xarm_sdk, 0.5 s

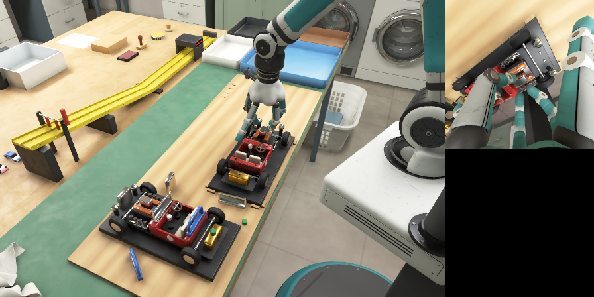R 458 78 122, 0 -1 -100, -91 -42 0, 30, tips 0 -23 147, 110 -36 131, 14 19 146, -14 19 146, -112 -36 130. Base. Camera -86 715 730, 57 -50 -65, -66 -75 0
arm.set_servo_cartesian([458.4, 77.7, 122.5, 179.8, -0.7, -65.3])
arm.set_gripper_position(163)
arm.move_thumb(0.0, -23.4, 146.6)
arm.move_index(110.5, -35.8, 131.5)
arm.move_middle(13.5, 18.7, 146.2)
arm.move_ring(-13.5, 18.7, 146.3)
arm.move_little(-111.9, -36.1, 130.2)
base.move(0.0, 0.0, 0.0)

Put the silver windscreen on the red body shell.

arm.set_servo_cartesian([419.9, 159.5, 135.0, 178.5, -2.2, -29.9])
arm.set_gripper_position(171)
arm.move_thumb(0.0, -24.0, 146.8)
arm.move_index(112.6, -36.3, 129.6)
arm.move_middle(13.3, 18.4, 146.2)
arm.move_ring(-14.2, 19.3, 146.4)
arm.move_little(-113.2, -36.6, 128.7)
